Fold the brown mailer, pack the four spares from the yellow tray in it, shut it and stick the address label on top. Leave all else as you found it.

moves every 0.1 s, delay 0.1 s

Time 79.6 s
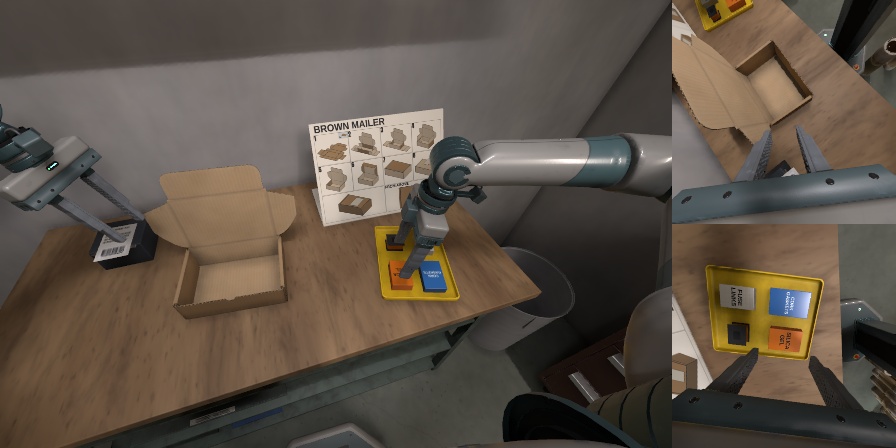C546 R540632348485599500496499400093e631555326 L395600343532595505478512403045e343559264 E486546

Re500504500 L490481506490480487500
L491482506490480487500
L492483507489480487500
L492484512490481487500
L489484528492486490500
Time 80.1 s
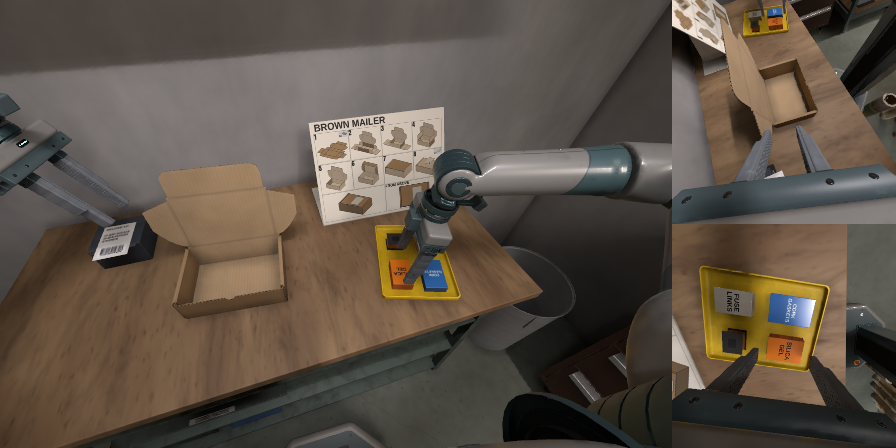C546 R542637348485599500498500400093e633556325 L391592347549587503509498400045e343558265 E486546

L488484542496491494500
L491488538498496498500
hold
hold
L499498501
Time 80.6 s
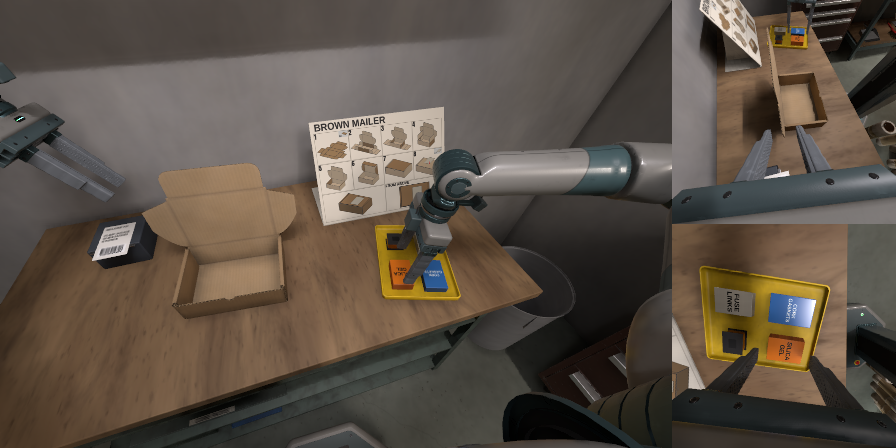C546 R542637347486599500498500400093e633556324 L388587358555583503519491402045e348556274 E486546

hold
hold
hold
hold
hold
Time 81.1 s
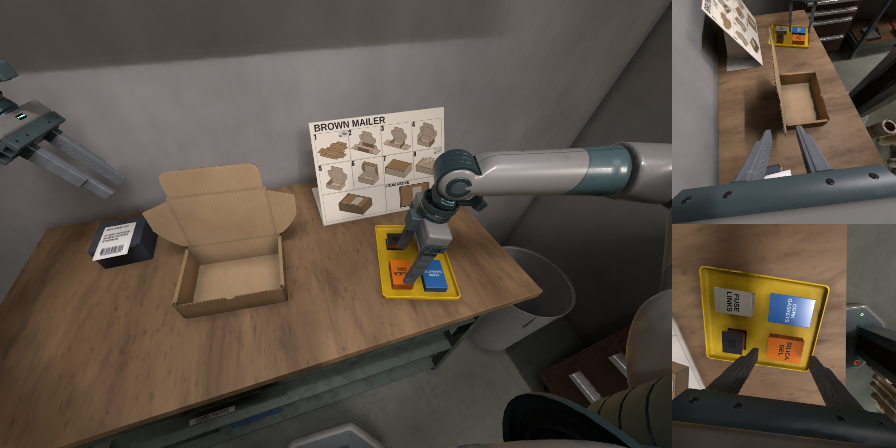C546 R542637348486599500498500400093e633556325 L387587359555584503519491402045e349556275 E486546

R499499499 L500499499
hold
hold
hold
hold
R499514499
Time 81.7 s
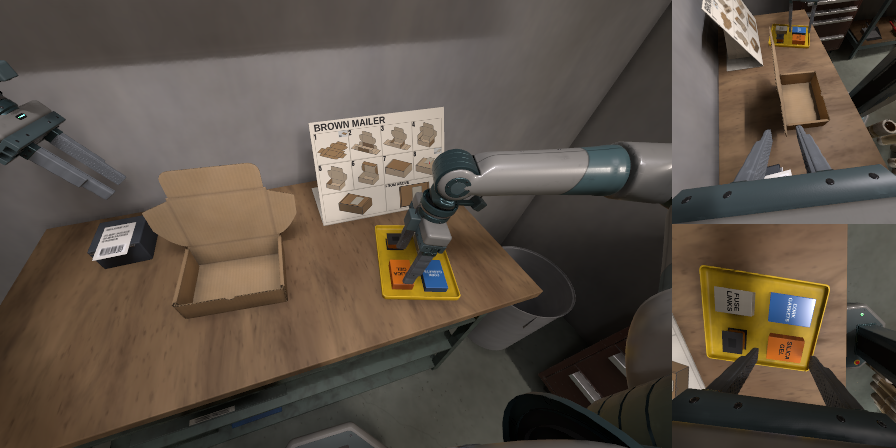C546 R542637348486599500498500400093e632556325 L387587359555584503519491402045e349556275 E486546

R498527499
R499535499
R500534500
R501525499
R500516499500500500500
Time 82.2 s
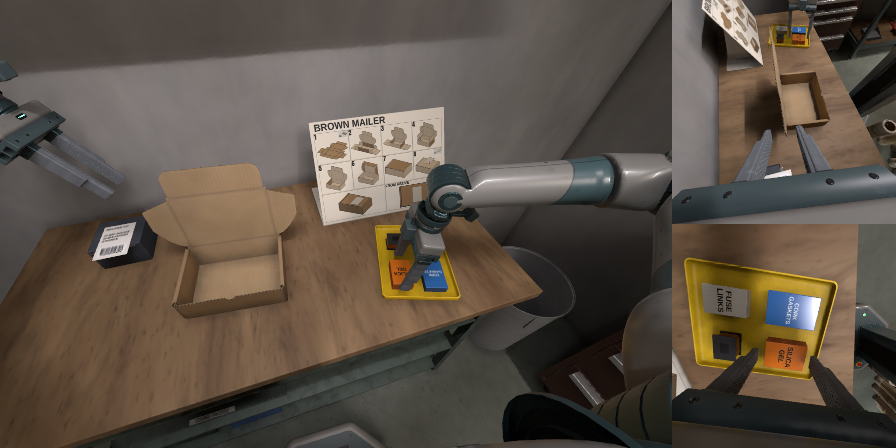C546 R541646348486599500498500400093e631560326 L387587359555584503519491402045e349556275 E486546

R500508499
hold
hold
hold
R500500499500500500473
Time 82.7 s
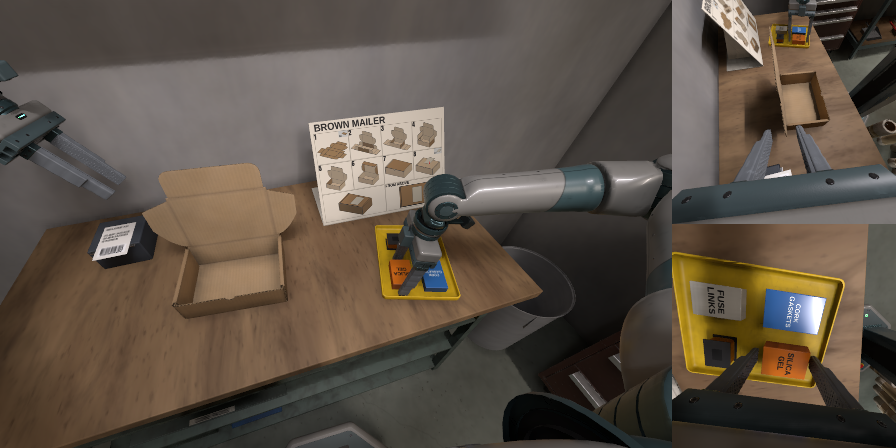C546 R541650348486599500498500400093e631562326 L387587359555584503519492402045e349556275 E486546

hold
hold
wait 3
R501495499
R500476499e500488501
R498455500500501500500e501478501
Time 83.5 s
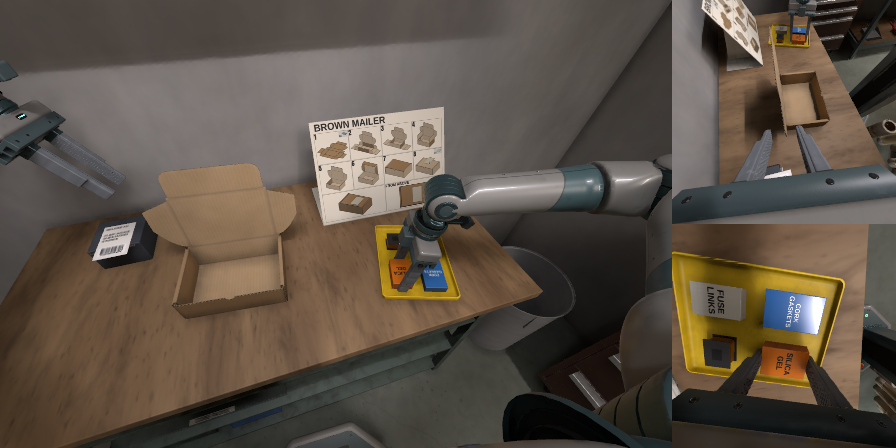C546 R541650348486599500498500400074e630562326 L387587359555584503519491402045e349556275 E486546

R490443500500504500500e494472507
R478444500500507500500e484475515
R460460500500513499500e465483530
R443477501500519499500e450492541
R431489502500523500500e437497546
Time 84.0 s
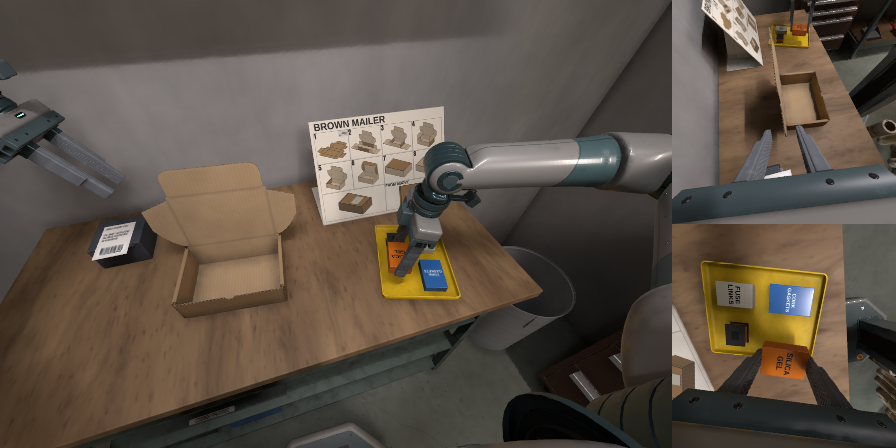C546 R533631348486599502489500401074e623553333 L387586359555584503519492402045e349556275 E486546

R426494502500525500500e428498546
R425495501500525501500e425500542
R426495500501525501500e423501537
R427496499501526501500e423501531
R427496500501526501500e421501526
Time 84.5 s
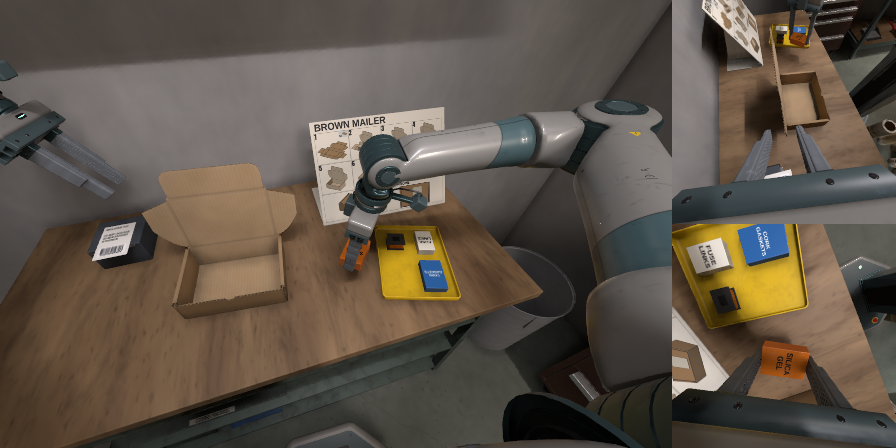C546 R508630349488599505460500408074e601553347 L387587359555584503519491402045e349556275 E486546

R427497500500526501500e420501522 Le501498502
R427497501500525501500e420502516
R427496501500525501500e419502511
R427496501501525501500e418501506
R428496502501526501500e420502502
